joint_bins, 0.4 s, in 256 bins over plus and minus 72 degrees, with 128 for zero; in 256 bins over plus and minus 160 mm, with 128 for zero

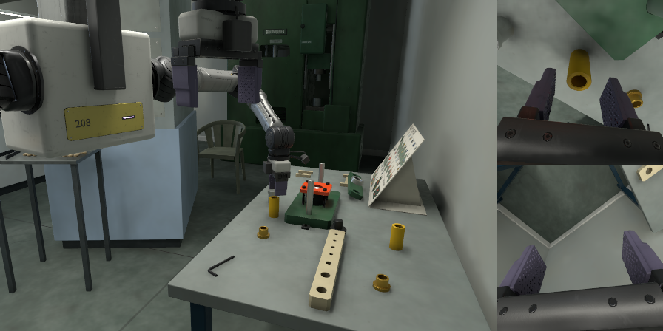R joints 107 33 -86 99 106 -100 86, 504 -125 1258, 0 0 -100, 30 95 0, 94. L joints 41 91 -75 122 71 -62 -100, 305 467 919, -1 1 -100, 69 -72 -1, 56. Torso joints 411. Base. Camera 791 -517 1288, -50 82 -26, 85 52 1

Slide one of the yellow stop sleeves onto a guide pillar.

128 128 128 128 128 128 128 255 124 125 125 127 122 133 132 151 128 128 128 128
